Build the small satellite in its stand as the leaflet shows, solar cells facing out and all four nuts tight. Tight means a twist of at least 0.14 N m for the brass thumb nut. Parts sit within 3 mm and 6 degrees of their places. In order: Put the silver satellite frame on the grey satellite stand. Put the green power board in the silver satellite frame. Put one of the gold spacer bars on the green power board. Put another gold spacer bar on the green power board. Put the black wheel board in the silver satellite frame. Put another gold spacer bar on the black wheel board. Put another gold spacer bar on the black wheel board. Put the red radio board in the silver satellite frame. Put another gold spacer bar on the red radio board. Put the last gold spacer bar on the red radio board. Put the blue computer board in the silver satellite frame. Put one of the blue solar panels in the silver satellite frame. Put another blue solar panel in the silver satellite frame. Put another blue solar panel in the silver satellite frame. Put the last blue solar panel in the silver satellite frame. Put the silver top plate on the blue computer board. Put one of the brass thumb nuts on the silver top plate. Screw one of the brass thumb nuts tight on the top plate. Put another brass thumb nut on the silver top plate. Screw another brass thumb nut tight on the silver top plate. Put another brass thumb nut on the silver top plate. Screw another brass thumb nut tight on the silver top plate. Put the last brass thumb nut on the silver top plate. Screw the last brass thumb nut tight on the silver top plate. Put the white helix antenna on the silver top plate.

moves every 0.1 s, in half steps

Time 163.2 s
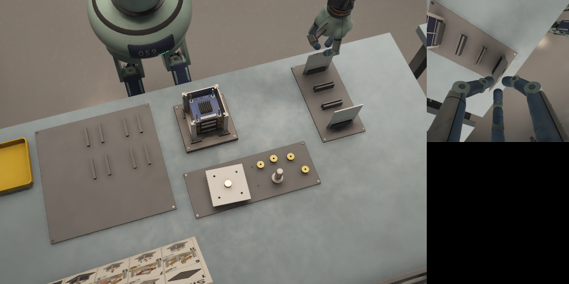C566 R577754435500600500472500596017t500483646i514509647m486508647e504649455

R500532510502502498500
R500534508t500495500
R497526504
R497516504
hold
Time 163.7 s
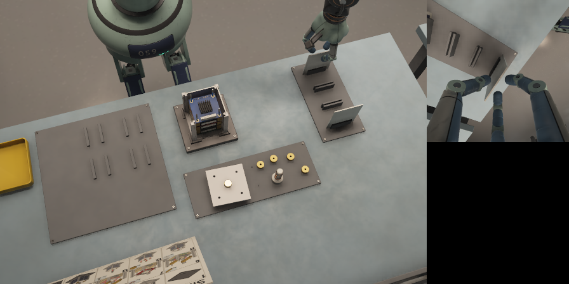C566 R577761436500600501473499596030t500477647i520512647m480511647e506651455

hold
hold
Rt500505500i495497500m504497500
hold
Rt500505500i495497500m505498500
Rt500505500i495497500m505498500
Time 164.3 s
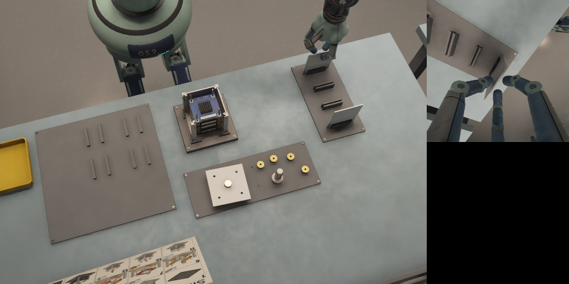C566 R577761437500600501473499596020t500482647i515509647m484509647e506651455

Rt500505500i495497500m505498500
Rt500505500i495497500m505497500
Rt500505500i495497500m505497500
Rt500505500i495497500m505497500
Rt500500499i494497500m505497500
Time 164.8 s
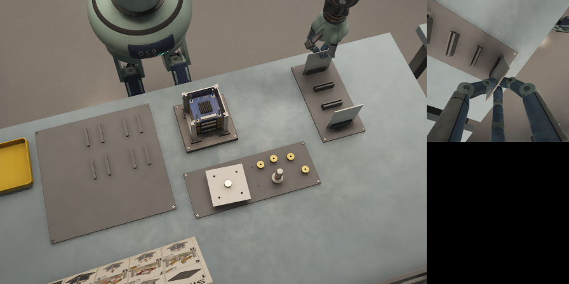C566 R577761436500600501473499596005t500489647i509505648m491506647e506651455

Rt500499499i494497499m505497499
R500500500t500504499i496497498m503498498
R500498500t500510496i491494493m509495494
Rt500514494i486491489m514492490
Rt500514493i484490488m516490489
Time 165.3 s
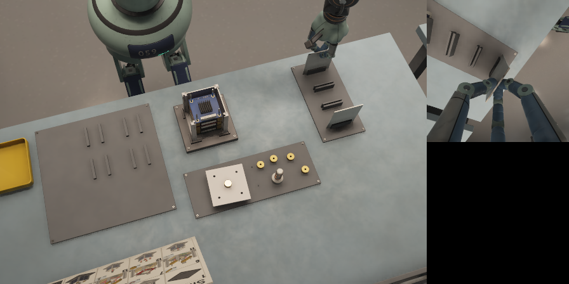C566 R577761437500600501473499596000t500490647i505504646m494504646e506651455

R502500500
hold
hold
R496480497500504500500
R489462494500510500500
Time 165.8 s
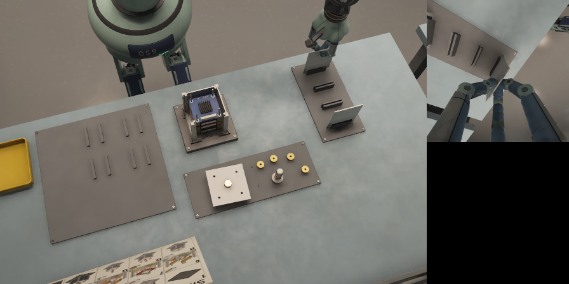C566 R577758436501600501475499597000t500490646i505504646m494504646e505650455

R473448482500528500500t500513493
R457444469500550502500
R442448453502570502500
R430454443502584502500
R425460439502588502500
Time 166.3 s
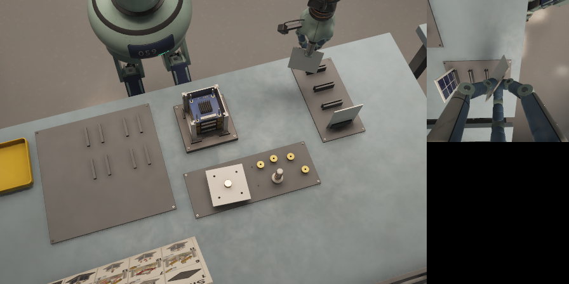C566 R562744425501600501535499594000t500490646i505504646m494504646e492641453

R423464439502592502500
R423466439502592502500
R421466437501592504500
R421466439501592504500
R420466442499592504500m515491490
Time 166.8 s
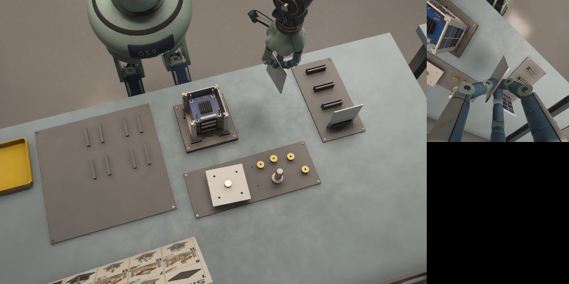C566 R540735408500600503594499533000t500490646i505504646m494504646e477635452

R420466444499592504500
R422466443501590504500
R422468443501590504500
R420472444501590506500
R422482445501590506500
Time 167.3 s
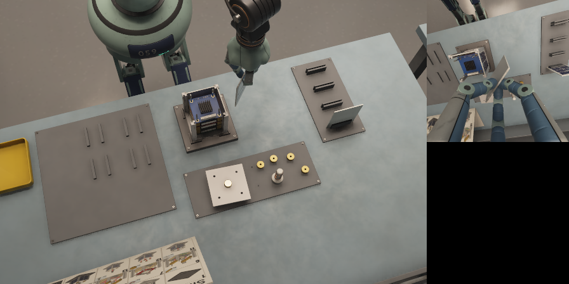C566 R517726393500600504586502449000t500490646i505504646m494504646e466631452

R426492446499586504500
R433500447499578504500
R440506453499570506500
R452510464499558504500
R465512474500544502500
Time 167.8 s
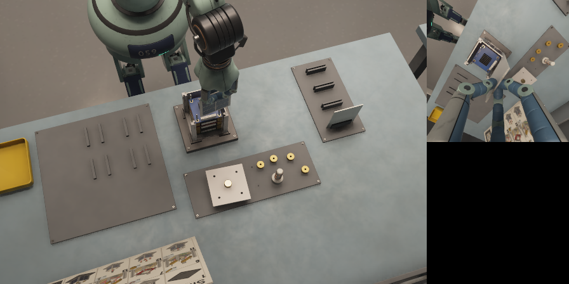C566 R501727381500600504536504407000t500490646i505504646m494504646e462632449

R477520483500526502500
R488528491500512502500
R496520497
hold
R500500502
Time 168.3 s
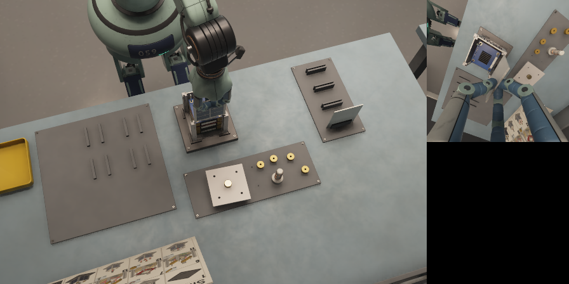C566 R498732379499600504527505404000t500490646i505504646m494504646e462633446

hold
hold
R500502502494502501500
R497504505492502500500
R496502507494500499500
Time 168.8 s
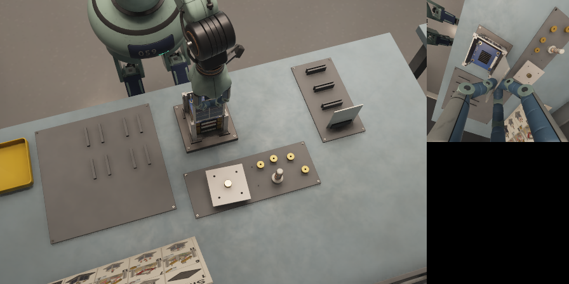C566 R498732380499600501527501404000t500490646i505504646m494504646e462632448

hold
hold
hold
hold
R500500500
R502502500500502500500
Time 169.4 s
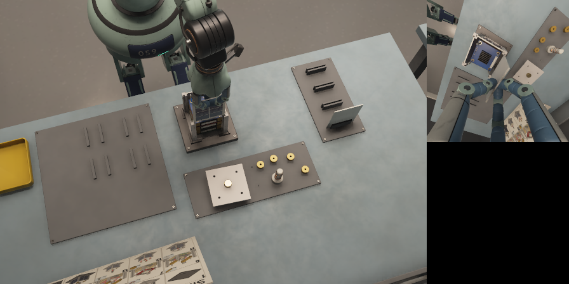C566 R498732380499600500527500404000t500490646i505504646m494504646e461631449

R502504498
hold
R500504500
R500506500
R500508500
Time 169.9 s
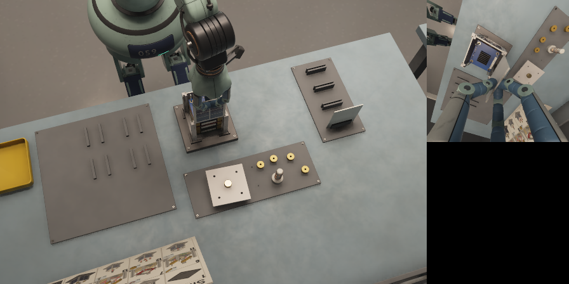C566 R498734380499600500526500403000t500490646i505504646m494504646e462632448

R500510500
R500510500
R500508498
hold
R500500500
hold
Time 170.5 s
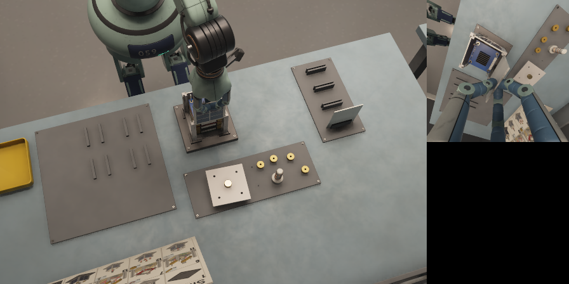C566 R498736380499600500526500403000t500490646i505504646m494504646e462632447

hold
R500510502
R500526502
R499542504
R497552504
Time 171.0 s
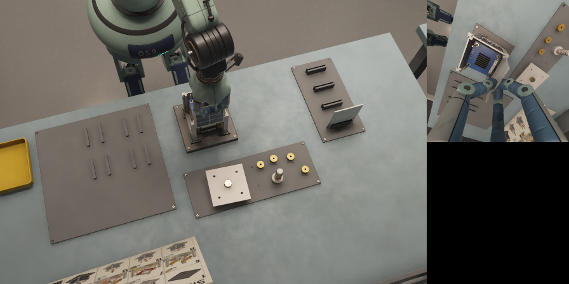C566 R498743380499600500526500403000t500490646i505504646m494504646e463633445

R499554504
R499552504
R499548504
R499542504
R500530502
